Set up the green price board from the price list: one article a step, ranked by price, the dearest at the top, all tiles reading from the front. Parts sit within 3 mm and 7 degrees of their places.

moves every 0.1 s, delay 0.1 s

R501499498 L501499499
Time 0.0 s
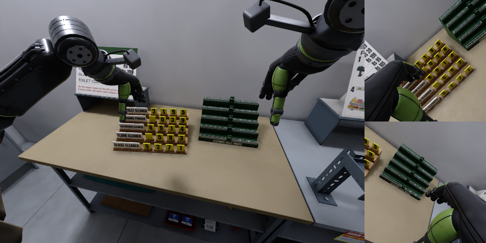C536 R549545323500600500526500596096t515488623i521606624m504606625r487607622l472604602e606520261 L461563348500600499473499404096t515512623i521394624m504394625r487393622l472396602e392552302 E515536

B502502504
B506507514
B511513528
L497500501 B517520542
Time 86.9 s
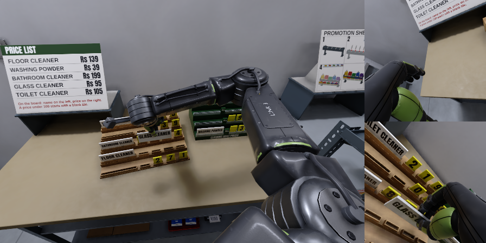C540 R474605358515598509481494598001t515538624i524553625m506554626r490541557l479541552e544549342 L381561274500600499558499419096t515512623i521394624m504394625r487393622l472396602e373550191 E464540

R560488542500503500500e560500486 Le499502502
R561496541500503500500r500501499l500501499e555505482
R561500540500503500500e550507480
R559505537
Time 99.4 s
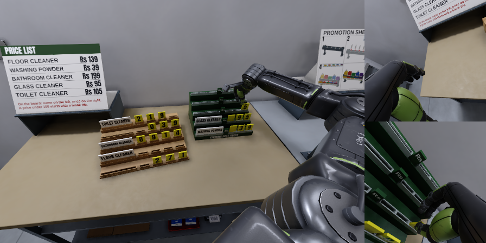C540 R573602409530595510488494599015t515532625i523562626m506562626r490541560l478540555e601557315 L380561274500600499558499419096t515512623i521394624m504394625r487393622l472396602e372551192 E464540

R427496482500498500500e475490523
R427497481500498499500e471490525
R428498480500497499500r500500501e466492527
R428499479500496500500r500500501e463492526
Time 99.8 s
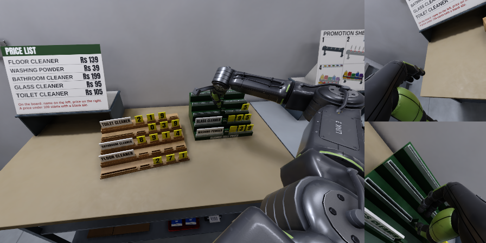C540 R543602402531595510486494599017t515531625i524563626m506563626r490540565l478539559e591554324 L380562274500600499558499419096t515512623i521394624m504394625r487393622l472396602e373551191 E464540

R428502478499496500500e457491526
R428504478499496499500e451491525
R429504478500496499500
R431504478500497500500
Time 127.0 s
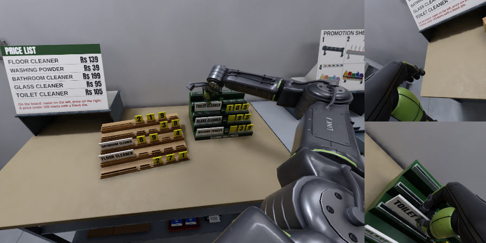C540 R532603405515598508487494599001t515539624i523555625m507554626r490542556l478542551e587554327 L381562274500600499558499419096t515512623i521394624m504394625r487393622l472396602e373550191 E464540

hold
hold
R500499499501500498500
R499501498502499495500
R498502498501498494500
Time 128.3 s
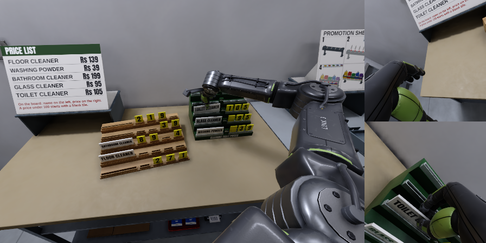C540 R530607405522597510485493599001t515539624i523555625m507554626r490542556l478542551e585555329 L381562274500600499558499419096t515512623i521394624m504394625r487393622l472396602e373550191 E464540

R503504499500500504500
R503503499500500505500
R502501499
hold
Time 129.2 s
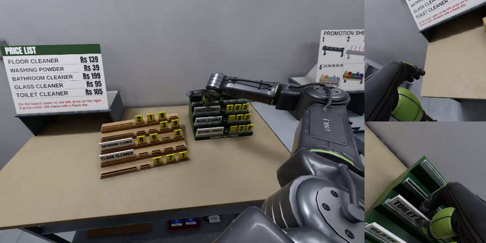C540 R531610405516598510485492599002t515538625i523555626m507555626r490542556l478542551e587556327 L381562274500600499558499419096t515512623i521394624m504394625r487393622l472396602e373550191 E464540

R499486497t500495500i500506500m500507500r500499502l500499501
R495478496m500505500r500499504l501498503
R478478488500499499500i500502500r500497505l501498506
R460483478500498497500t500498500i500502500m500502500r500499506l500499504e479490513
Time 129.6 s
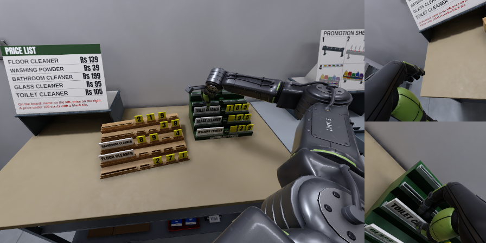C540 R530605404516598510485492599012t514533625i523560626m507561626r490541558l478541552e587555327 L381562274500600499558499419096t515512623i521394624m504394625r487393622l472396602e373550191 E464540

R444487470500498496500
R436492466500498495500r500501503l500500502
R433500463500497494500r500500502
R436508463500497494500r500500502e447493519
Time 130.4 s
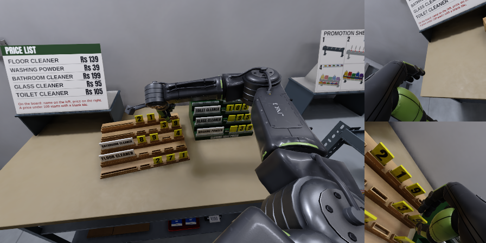C540 R481606376528595513477494597016t514531625i523562626m507563626r490540566l478540559e552549341 L381561274500600499558499419096t515512623i521394624m504394625r487393622l472396602e373550191 E464540

R469511478500499498500
R476510483500499499500
R485509489500499499500
R492507494
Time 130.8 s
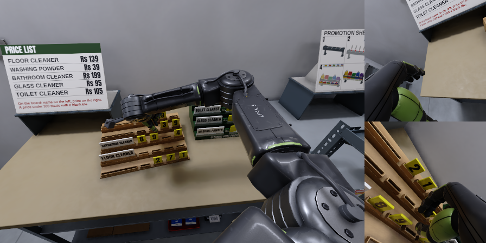C540 R468611368531594513475494597016t514531625i523562626m507563626r490540566l479539560e536552342 L381561274500600499558499419096t515512623i521394624m504394625r487393622l472396602e373550191 E464540

R497504497
hold
hold
hold
hold
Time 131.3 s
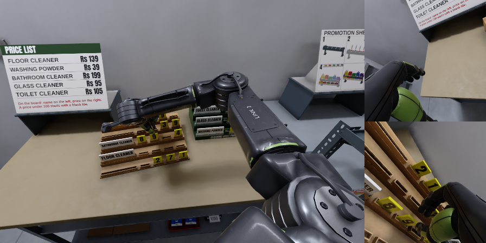C540 R466612367532594514475494597016t514531625i523562626m507563626r490540566l479539560e533553342 L381561274500600499558499419096t515512623i521394624m504394625r487393622l472396602e373550191 E464540

hold
R502499501
R503499501
hold
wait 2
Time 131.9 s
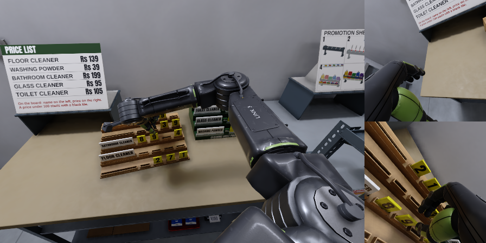C540 R467612367532594514475494597016t514531625i523562626m507563626r490540566l479539560e534553342 L381561274500600499558499419096t515512623i521394624m504394625r487393622l472396602e373550191 E464540

R501505498
R501511498501500501500e498502500
R501514498
R501514499
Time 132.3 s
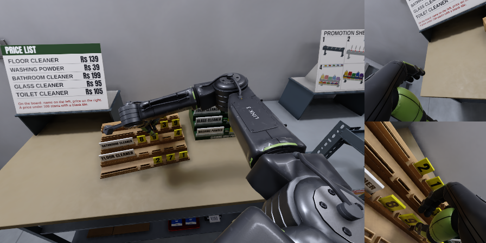C540 R467616367531594514475493597016t514531625i523562626m507563626r490540566l479539560e533554342 L381561274500600499558499419096t515512623i521394624m504394625r487393622l472396602e373551191 E464540

R501512499
R501507500500500500500t501506500i500495500m500494500
hold
Rt500506500i500494500m500494500
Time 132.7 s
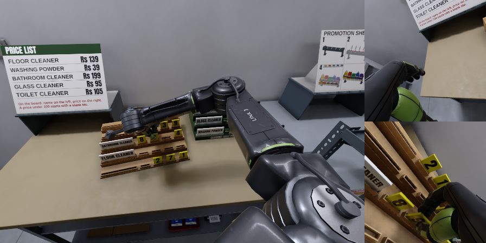C540 R467621367531594514475494597011t515534625i523560626m507560626r490540566l479539560e533556342 L381562274500600499558499419096t515512623i521394624m504394625r487393622l472396602e373550191 E464540

R501499499t500506500i500494500m500494500
Rt500505500i500494500m500494500
Rt500501499m499498499
Rt501506498i500498499m499497498r500500499l500500499
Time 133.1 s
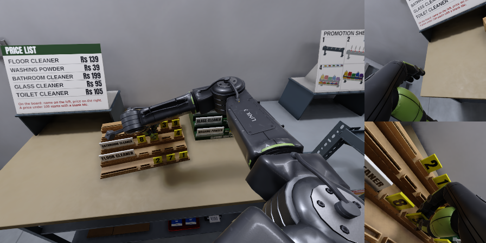C540 R467620367531594514475493597002t515537626i524555626m507554627r490540566l479539560e533557342 L381561274500600499558499419096t515512623i521394624m504394625r487393622l472396602e373550191 E464540

Rt501511496i499497498m499496497r500500497l500500497
R501498500t501513496i499497498l501500497
R501489500t501513496i499495498m500494498r500500497
R504478501t501512496i499494498r500500497l501501497
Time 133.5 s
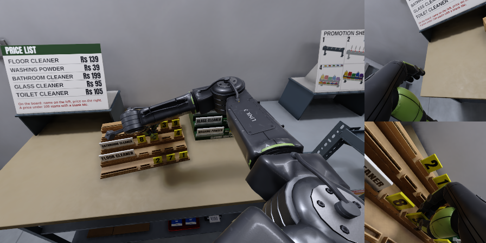C540 R467620367531594514475494597001t515539625i524555626m506554626r490540563l479539557e533557342 L381561274500600499558499419096t515512623i521394624m504394625r487393622l472396602e373550191 E464540

R518473506500501500500m500494497
R535472513r500500497
R550472520500502500500r500500497l500500498e548485498
R558472524500502500500e556486494
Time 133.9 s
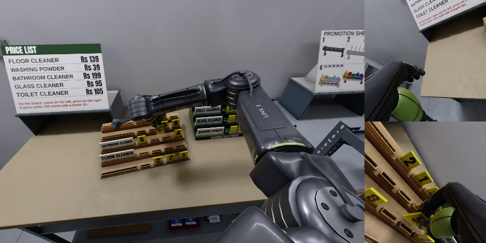C540 R474611370531594514476494597000t515539625i524554626m507554626r491540561l479540555e541552342 L381562274501600500558499419096t515512623i521394624m504394625r487393622l472396602e374550191 E464540

R561474527500502500500r500501497l500500498e558491490
R562477530500503500500
R563481531
R563484532500503499500r499501499l500501499
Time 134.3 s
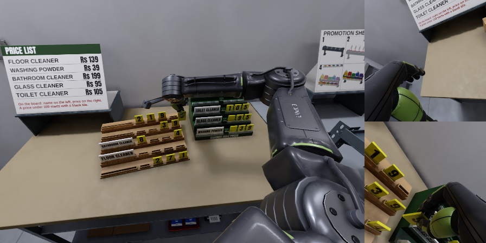C540 R502599383532594513480493598000t515539625i524554626m507554626r491541557l479540552e564548338 L381561274500600499558499419096t515512623i521394624m504394625r487393622l472396602e373550191 E464540

R563487532500503500500
R563489533500502500500
R564492533500502500500r500501499l500501499e532504480
R563494533501502500500e525504483
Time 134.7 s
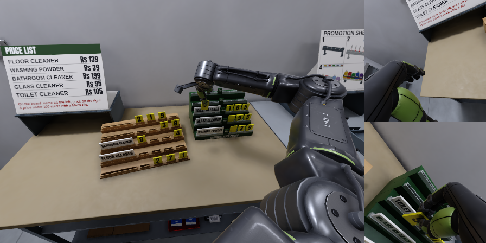C540 R529594397532594511483494598000t515539625i524554626m507554626r490541557l479541551e583551330 L381561274500600499558499419096t515512623i521394624m504394625r487393622l472396602e373550191 E464540

R563496532501502500500e520505485
R562497531501502500500
R559497529
R554499525500501499500
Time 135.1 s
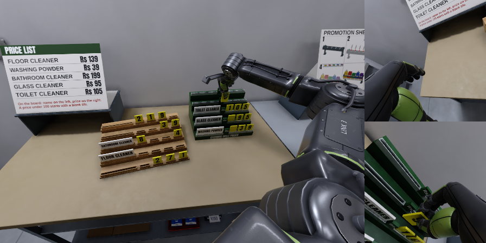C540 R556593411532594511486494599000t515539625i524554626m507554626r490542556l478542551e592553323 L381561274500600499558499419096t515512623i521394624m504394625r487393622l472396602e373550191 E464540

R547500521500501499500
R539499517501501500500
R530500512
R524500509
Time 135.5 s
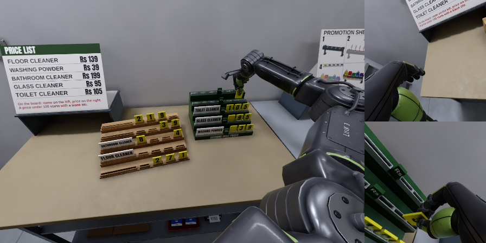C540 R575594420532594510487494599000t515539625i524554626m507554626r490542556l478542551e594554322 L380561274500600499558499419096t515512623i521394624m504394625r487393622l472396602e373550191 E464540

R516500506
R510501503501501499500
R504500501
hold
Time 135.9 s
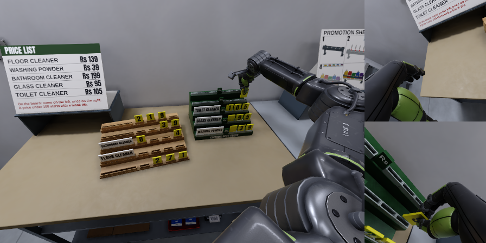C540 R581595423533594510488494599000t515539625i524554626m507554626r490542556l478542551e593554322 L380561274500600499558499419096t515512623i521394624m504394625r487393622l472396602e373550191 E464540

hold
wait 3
R499499497
R498498497
hold
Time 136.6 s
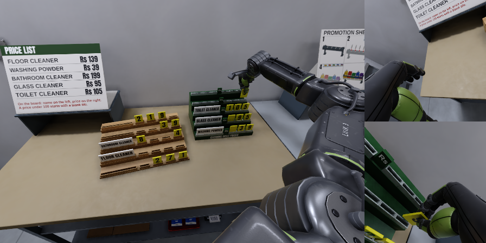C540 R581595423533594510488493599000t515539625i524554626m507554626r490542556l478542551e594554322 L380561274500600499558499419096t515512623i521394624m504394625r487393622l472396602e373550191 E464540

hold
hold
R500499498500499501500
R500501497500498501500
R500503496
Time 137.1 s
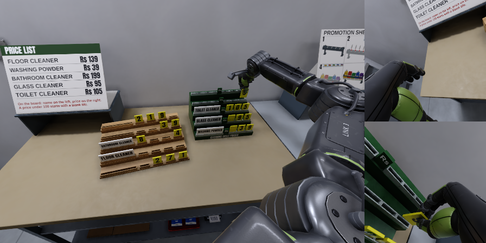C540 R581595422533594510487493599000t515539625i524554626m507554626r490542556l478542551e594554322 L380561274500600499558499419096t515512623i521394624m504394625r487393622l472396602e373550191 E464540

R500504497
R500504498
R500504499
R500504499
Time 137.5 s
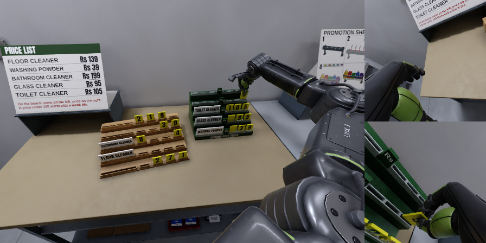C540 R581597422532594511486493599000t515539625i524554626m507554626r490542556l478542551e594555321 L380561274500600499558499419096t515512623i521394624m504394625r487393622l472396602e373550191 E464540

R500505499
R500504498
R500504498501499500500
R500504498
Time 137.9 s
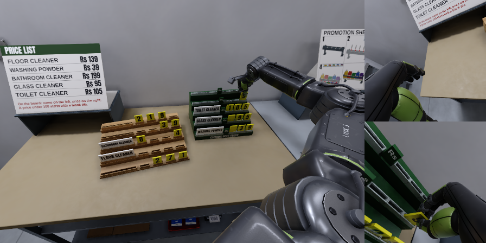C540 R581599422532594511486494599000t515539625i524554626m507554626r490542556l478542551e594555321 L380561274500600499558499419096t515512623i521394624m504394625r487393622l472396602e373550191 E464540

R499502499500500500500
R499500499
hold
hold
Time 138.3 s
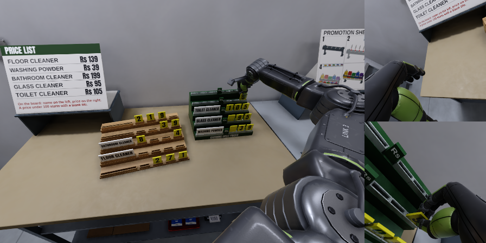C540 R581601422532594511486493599000t515539625i524554626m507554626r490542556l478542551e595556321 L380561274500600499558499419096t515512623i521394624m504394625r487393622l472396602e373550191 E464540

Rt502510497m499495498r500501500
R500499498t501505499i499497499m500498499
R500498498t500499500i500501500m500501500r500499500
R500496497t500498500i500503500m500503500r500499500
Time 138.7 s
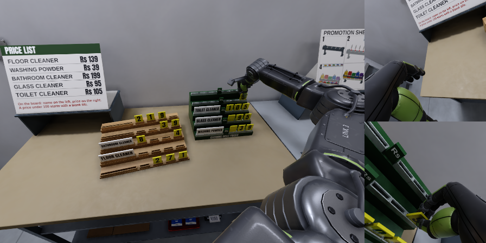C540 R581601422532594511486493599001t515539625i524554626m507554626r490543556l478542551e595556321 L380561274500600499558499419096t515512623i521394624m504394625r487393622l472396602e373550191 E464540

R498487497t500496500i500505500m500505500
R493478497t500494500i500506500m500506500r500499502l500499501
R475479492t500496500i500504500r500499506l500498505
R456487485500499500500t500496500i500504500m500504500r500499505l500499504e495495504
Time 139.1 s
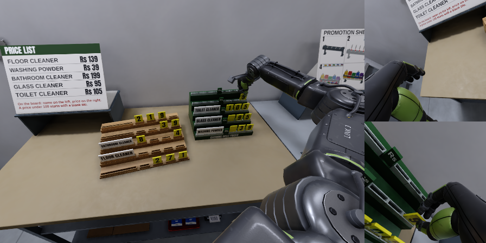C540 R580597421532594511486493599010t515535625i524559626m507559626r490541556l478541551e595555321 L380561274500600499558499419096t515512623i521394624m504394625r487393622l472396602e373550191 E464540

R439496479500497500500l501498504e493493505
R432501476500496500500r500500502l501499504
R429505473499496500500r500500502l501499504
R429508471499496500500
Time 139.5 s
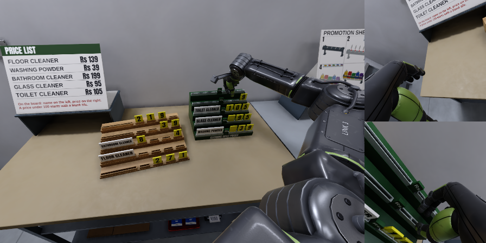C540 R557594414532594513482493598017t515531625i524563626m507563626r490540562l479539556e592553323 L380561274500600499558499419096t515512623i521394624m504394625r487393622l472396602e373550191 E464540

R430509470500497500500r500500502
R429510470500498500500r500500502l500500501e469493520
R429510471499498500500e461491522
R429509471499498500500r500500502
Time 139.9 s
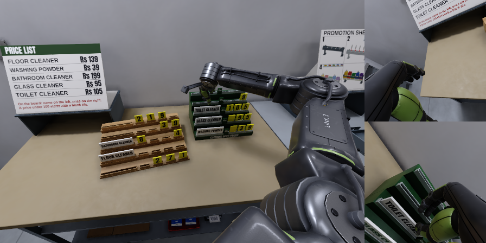C540 R526599402531594514478493597017t515531625i524563626m507563626r490540564l479539559e582551330 L381561274500600499558499419096t515512623i521394624m504394625r487393622l472396602e373550191 E464540

R432509472
R437509474500499500500
R446508477e453500513
R454507480e457500509
